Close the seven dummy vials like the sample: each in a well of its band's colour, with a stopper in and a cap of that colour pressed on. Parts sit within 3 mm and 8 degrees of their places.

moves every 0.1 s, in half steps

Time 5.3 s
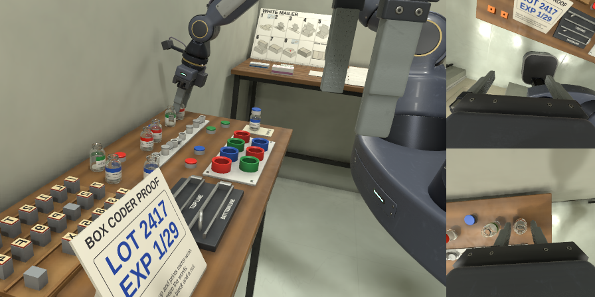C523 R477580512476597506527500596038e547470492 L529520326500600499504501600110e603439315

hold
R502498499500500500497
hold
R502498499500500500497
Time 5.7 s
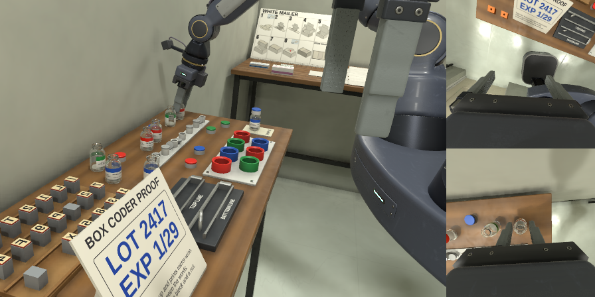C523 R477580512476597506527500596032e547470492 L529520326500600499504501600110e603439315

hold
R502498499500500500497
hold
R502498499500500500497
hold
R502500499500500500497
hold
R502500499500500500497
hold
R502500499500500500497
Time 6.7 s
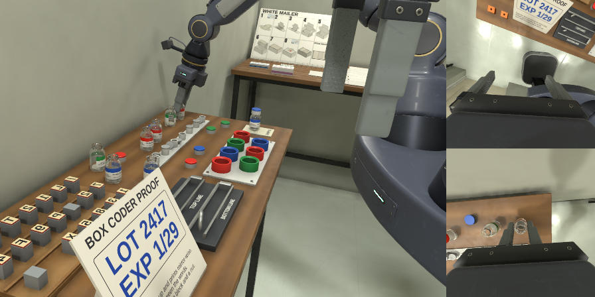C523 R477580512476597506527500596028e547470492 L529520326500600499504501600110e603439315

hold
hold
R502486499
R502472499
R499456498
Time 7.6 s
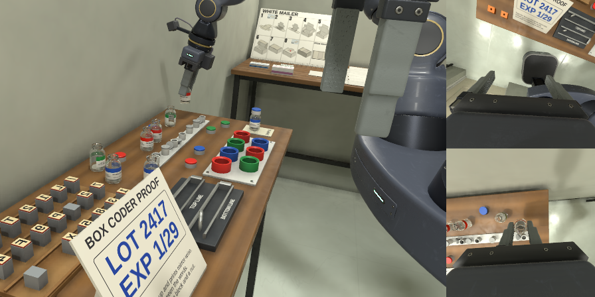C523 R483567507476597506527500596028e554460489 L529520326500600499504501600110e603439315

R565490447
R569498444
R566500442
R565500445
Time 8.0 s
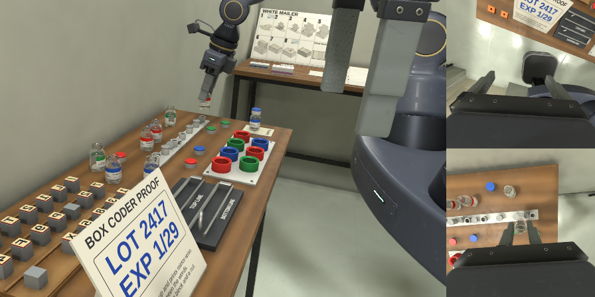C523 R497566495476597506527500596028e561451483 L529520326500600499504501600110e603439315

R565500447
R563500447
R562500448
R556500452
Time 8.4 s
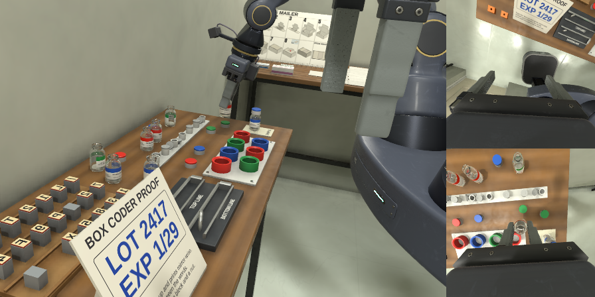C523 R510567484476597506527500596028e567445477 L529520326500600499504501600110e603439315

R550500458
R545500463
R539500469
R529510479
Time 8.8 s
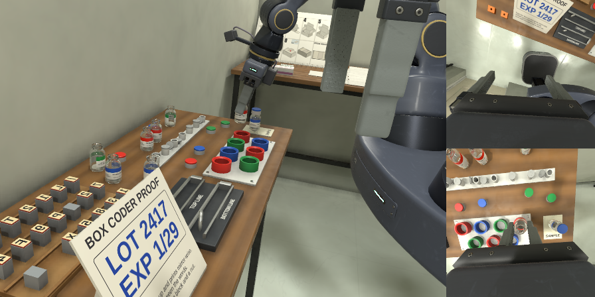C523 R519567476476597506527500596028e570442472 L529520326500600499504501600110e603439315

R517518487
R508522493
R504518499
R504512501
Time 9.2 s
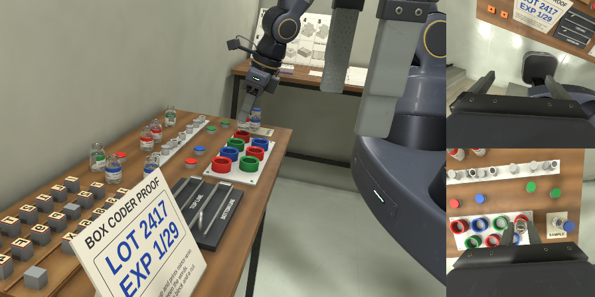C523 R520572475476597506527500596028e566443469 L529520326500600499504501600110e603439315

hold
R502498499
hold
hold
R501504502
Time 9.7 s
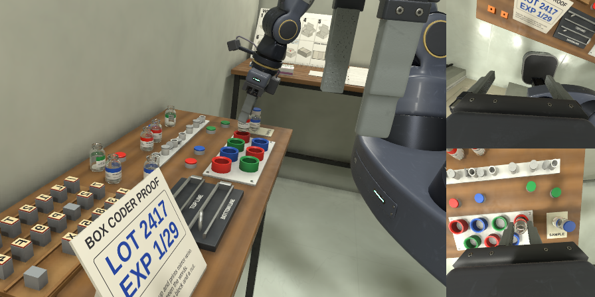C523 R520572475476597506527500596028e565443469 L529520326500600499504501600110e603439315

R499512502
R501516502
R501516502
R502516499
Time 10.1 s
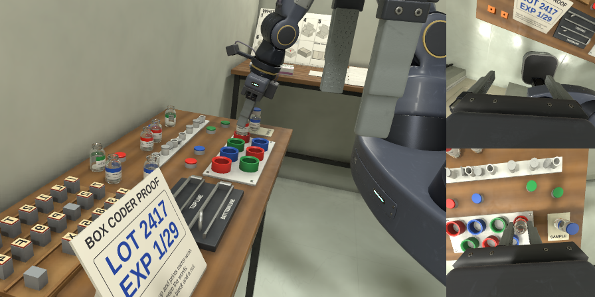C523 R520575475476597506527500596028e561445468 L529520326500600499504501600110e603439315

R502516499
R502514499
R502510499
R502506499
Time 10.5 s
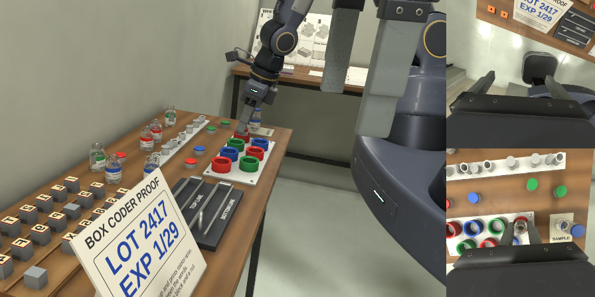C523 R520578475476597506527500596028e557447466 L529520326500600499504501600110e603439315

hold
hold
R502498499501500502514
hold
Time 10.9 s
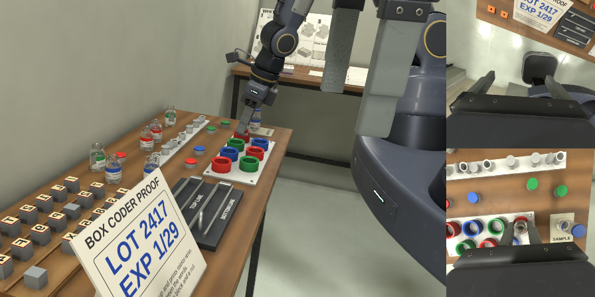C523 R520579475475597507527500596028e557447466 L529520326500600499504501600110e603439315

R502498499500500500500
hold
hold
hold
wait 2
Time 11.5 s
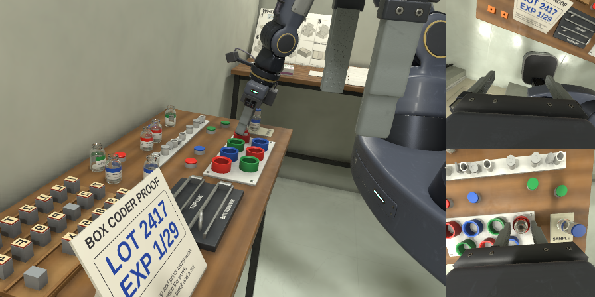C523 R520579475476597506527500596042e557447466 L529520326500600499504501600110e603439315

R502488499
R502474499
R502458499
R497450497e561478528
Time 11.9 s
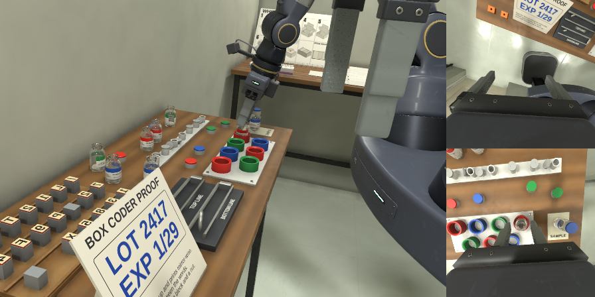C523 R520572475476597506527500596042e563444467 L529520326500600499504501600110e603439315

R476452489499500498500
R453462483499500496500
R436482475498500494500
R424494471498500492500
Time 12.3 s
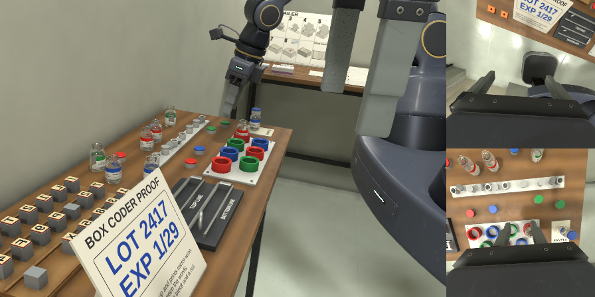C523 R509566471479598506527500596042e567443471 L529520326500600499504501600110e603439315

R422500469498500492500
R422498469498500494500
R423498467498500494500
R423498467498500494500
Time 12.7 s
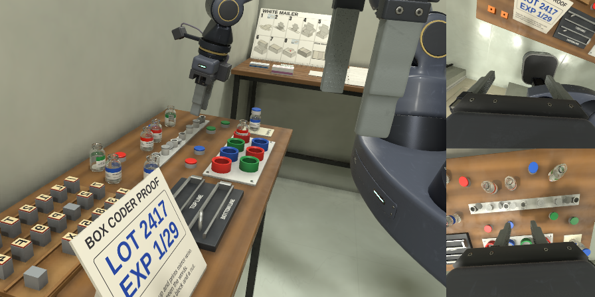C523 R491566463485599504527500596042e555449468 L529520326500600499504501600110e603439315

R424500469498500494500
R426500468496500495500
R428500469496500495500
R431500473498500494500
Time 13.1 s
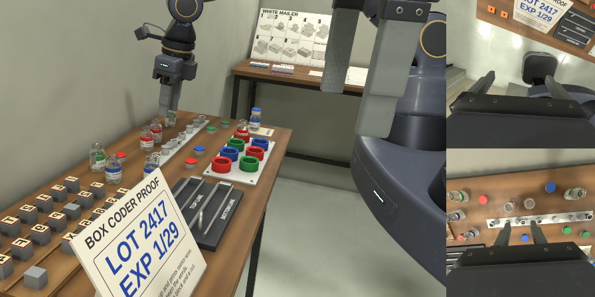C523 R474566457490599502527501596042e543458465 L529520326500600499504501600110e603439315

R438510475498500494500
R452524481
R474538489
R492542494500500500500
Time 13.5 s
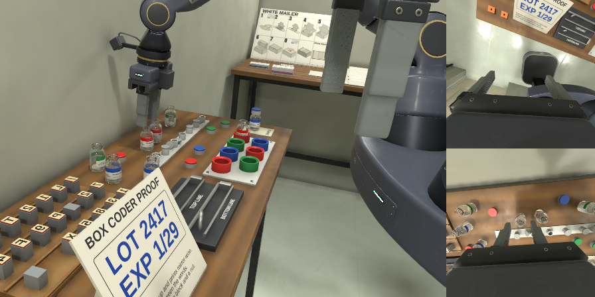C523 R465572453492600502527501596042e534467462 L529520326500600499504501600110e603439315

R500538500
R501534502
R502528501
R502522501
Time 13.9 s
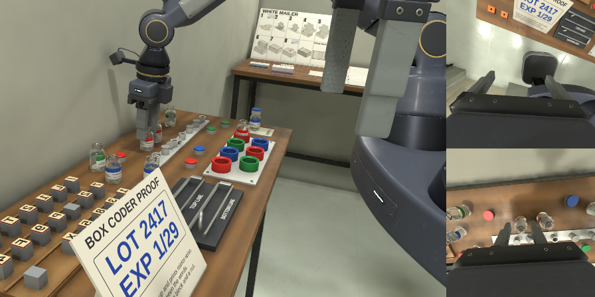C523 R465579453492600502527501596042e531471461 L529520326500600499504501600110e603439315

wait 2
R502498499
hold
R502500499500500500497
hold
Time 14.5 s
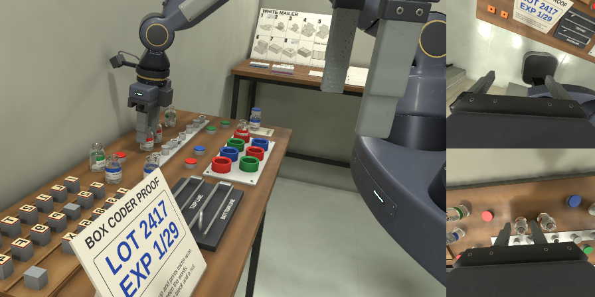C523 R465581453492600502527501596042e530472461 L529520326500600499504501600110e603439315

R501498502
R501498502500500500497
R502498501500500500497
R502498499500500500497
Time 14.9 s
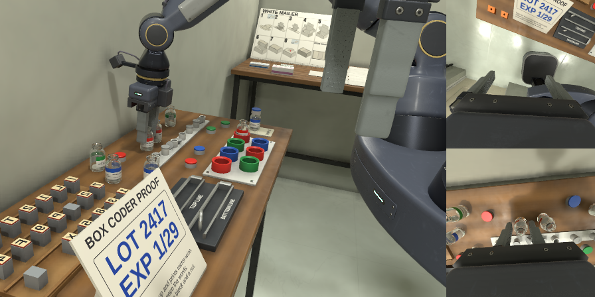C523 R465581453493600502527500596036e530473461 L529520326500600499504501600110e603439315

R502498499500500500497
R502498499500500500497
R502498501500500500497
R502498501501500502497
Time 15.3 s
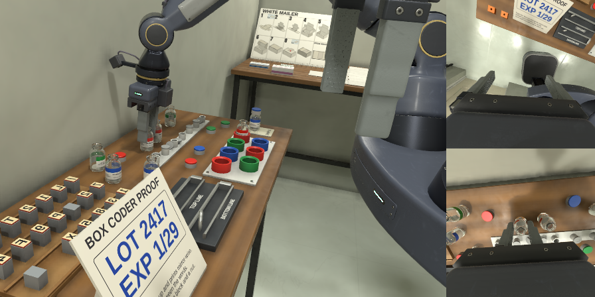C523 R465580453493600502527500596030e530472461 L529520326500600499504501600110e603439315

R502498501501500502497
R502498499500500500497
R500500500500500500497
R500500500500500500497
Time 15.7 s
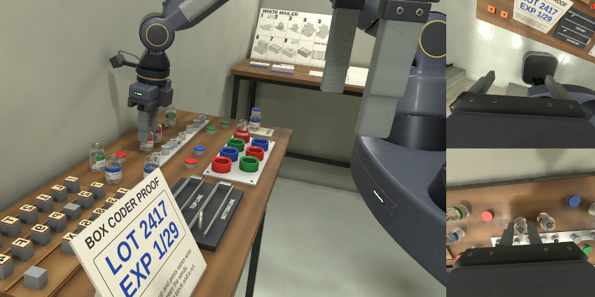C523 R465580453492600502527500596028e530472461 L529520326500600499504501600110e603439315

R502498501500500500497
R502498501498500501497
hold
hold
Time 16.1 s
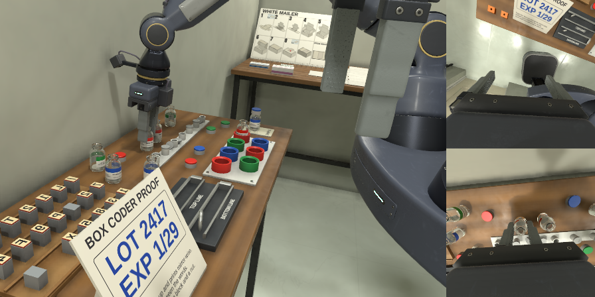C523 R465580453492600501527501596028e530472461 L529520326500600499504501600110e603439315

hold
R502488499
R502474499
R502458499
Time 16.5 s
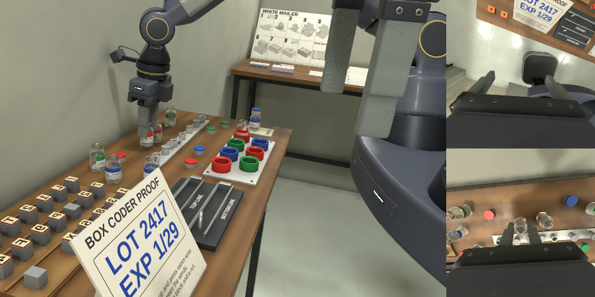C523 R465577453492600501527501596028e531471461 L529520326500600499504501600110e603439315

R504450499
R522448489
R544456478
R562474469
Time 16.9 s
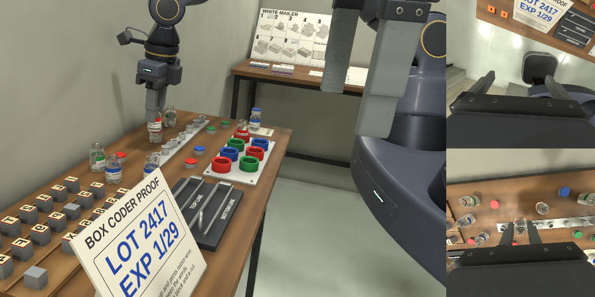C523 R471567450492600501527501596028e537463461 L529520326500600499504501600110e603439315

R574490463
R581498463
R581500463
R578500466
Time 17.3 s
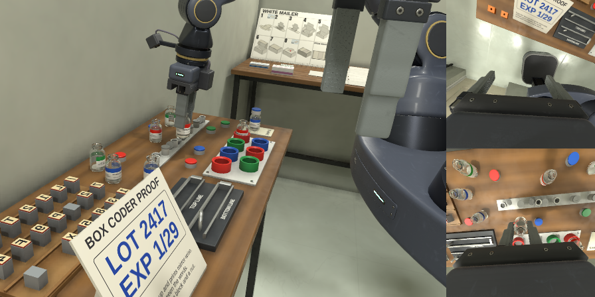C523 R488567442492600501527501596028e545454458 L529520326501600499504501600110e603439315

R574500467
R566500470
R560500471
R551498476
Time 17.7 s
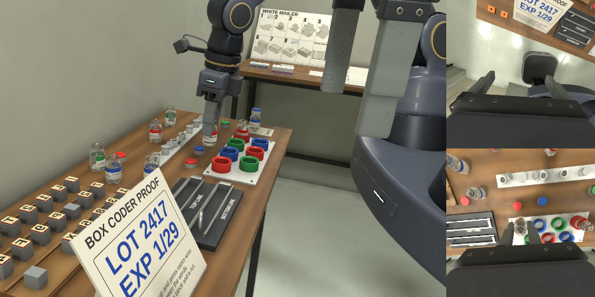C523 R502567435492600501527501596028e552448454 L529520326500600499504501600110e603439315

R544502480
R531512486
R520520492
R510524497
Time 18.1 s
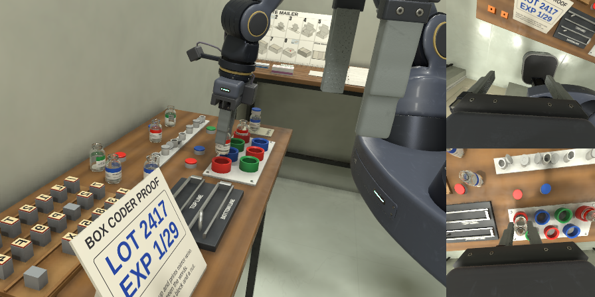C523 R508570432492600501527501596028e553447451 L529520326500600499504501600110e603439315

R504520499
hold
R502502501
hold
hold
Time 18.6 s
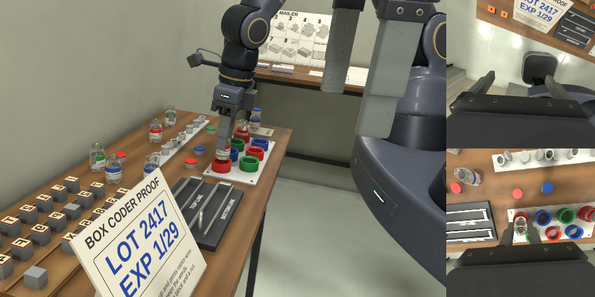C523 R508572432492600501527501596028e551449450 L529520326500600499504501600110e603439315

hold
hold
hold
R501500502
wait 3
R502504499
R501510498
R502514499
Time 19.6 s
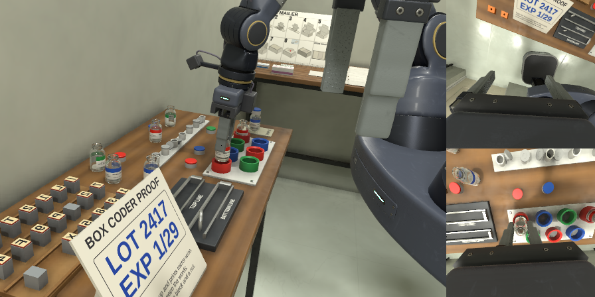C523 R508574432492600501527501596028e550449449 L529520326500600499504501600110e603439315

R502514501
R502514501
R500514500
R500514500
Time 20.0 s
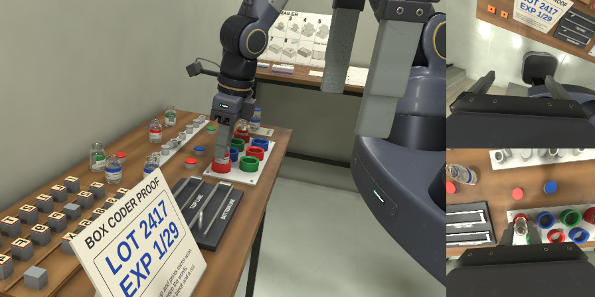C523 R508577432492600501527501596028e548451448 L529520326500600499504501600110e603439315

R502510499
hold
R502500499
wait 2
R500500500500500500514
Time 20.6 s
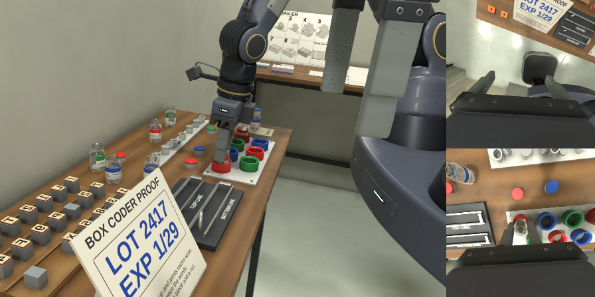C523 R508579432492600501527501596028e547452447 L529520326500600499504501600110e603439315

hold
hold
hold
R502498501
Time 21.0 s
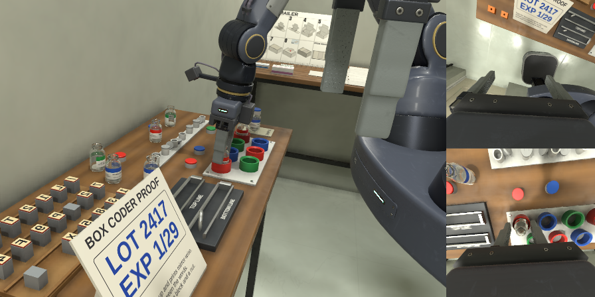C523 R507579432492600501527501596042e546452447 L529520326500600499504501600110e603439315

hold
hold
hold
R502488501
R502474501
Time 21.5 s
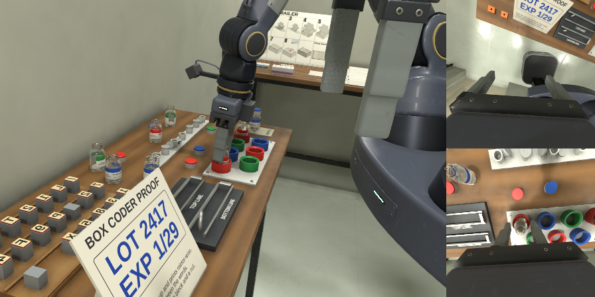C523 R507577432492600501527501596042e547451448 L529520326500600499504501600110e603439315

R502460499
R499450496
R482452489
R461460481
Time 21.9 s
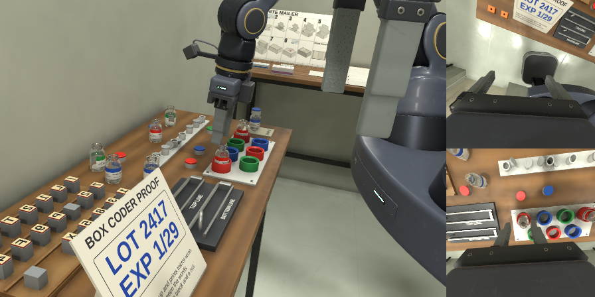C523 R505567430492600501527501596042e553447450 L529520326500600499504501600110e603439315

R441478472e475516495
R431494465
R426500462
R428502463
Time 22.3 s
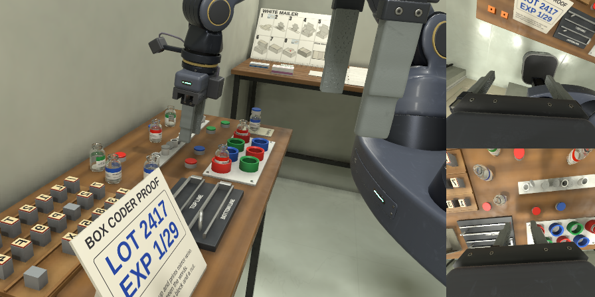C523 R489566422493600501527501596042e546452447 L529520326500600499504501600110e603439315

R433500464
R440502468
R448514474
R461528481
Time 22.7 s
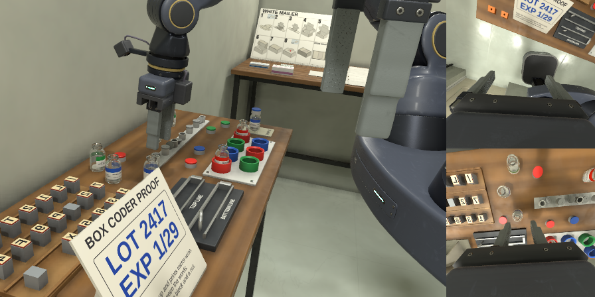C523 R476568416493600502527501596042e538461442 L529520326500600499504501600110e603439315

R478536490
R491540498
R499538502
R501534504
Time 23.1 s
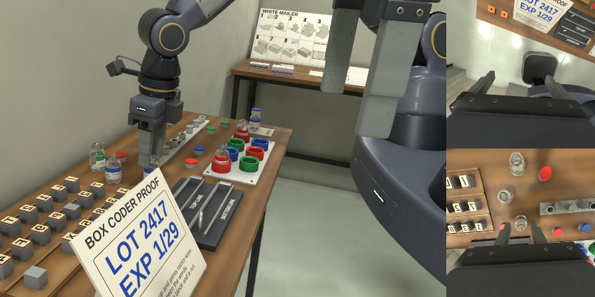C523 R474577415493600501527501596042e533467440 L529520326500600499504501600110e603439315

R502526501
R502520501
R502510501
hold
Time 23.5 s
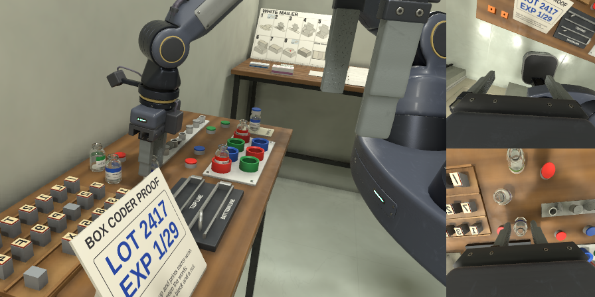C523 R474581415492600501527501596042e531469439 L529520326500600499504501600110e603439315

hold
R502498499500500500497
hold
hold
hold
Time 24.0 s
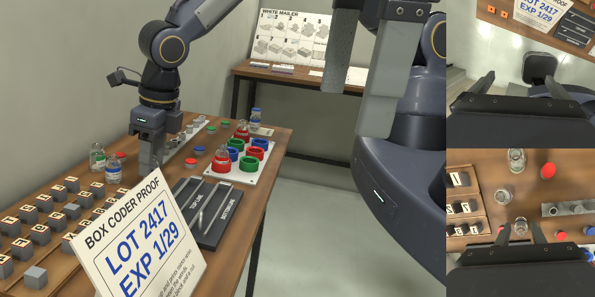C523 R474581415492600502527501596039e531469439 L529520326500600499504501600110e603439315

hold
R501500502500500500497
hold
R502498501500500500497
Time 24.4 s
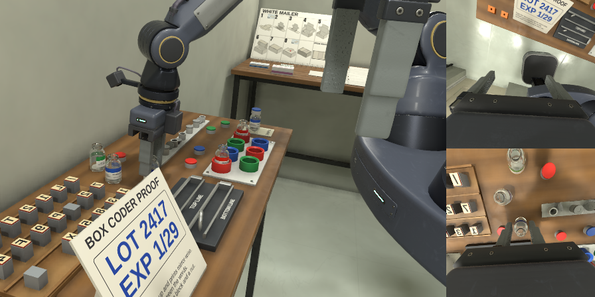C523 R474581415493600502527500596033e531469439 L529520326500600499504501600110e603439315

hold
R502498501500500500497
hold
R501498502500500500497
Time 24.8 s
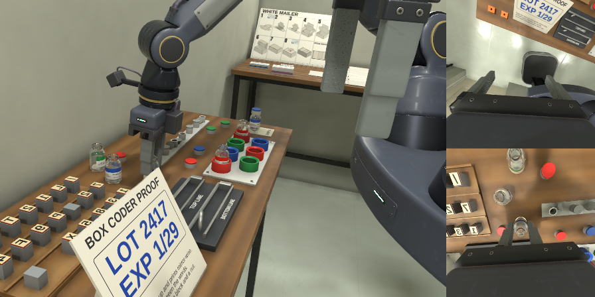C523 R474581415493600502527500596028e531469439 L529520326500600499504501600110e603439315

hold
R502500499501500502497
hold
R502498501498500501497
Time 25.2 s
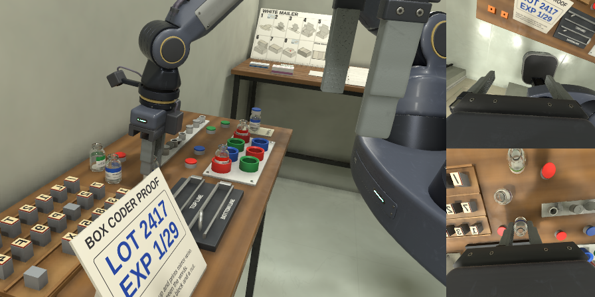C523 R474581415492600502527500596028e531469438 L529520326500600499504501600110e603439315

R501498502498500501497
R501498502500500500497
hold
hold
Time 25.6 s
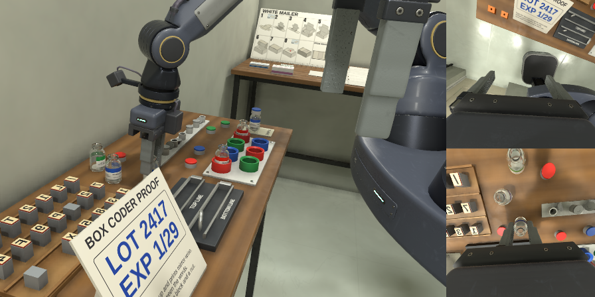C523 R474581415492600502527501596028e531469439 L529520326500600499504501600110e603439315

R502486501
R502472501
R502458499
R502450499
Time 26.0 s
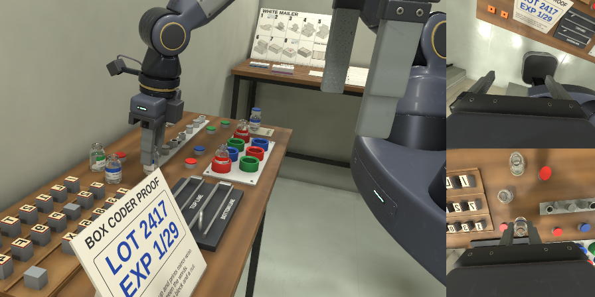C523 R474574415492600502527501596028e533466439 L529520326500600499504501600110e603439315

R503436503
R514432511
R535452527
R554476542
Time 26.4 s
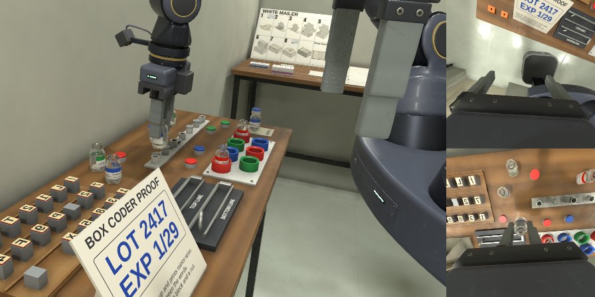C523 R479563419492600502527501596028e540458443 L529520326500600499504501600110e603439315

R564492552
R565498556
R568498559
R569498556
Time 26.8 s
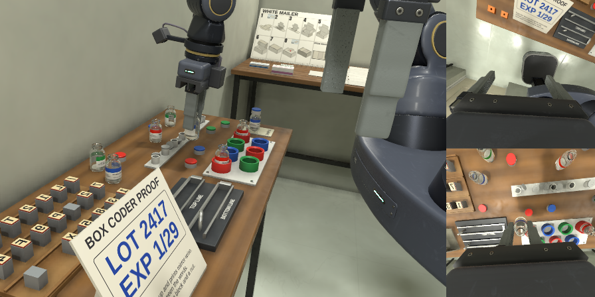C523 R493562430492600501527501596028e549450451 L529520326501600499504501600110e603439315

R565496556
R560496555
R557498550
R553502545
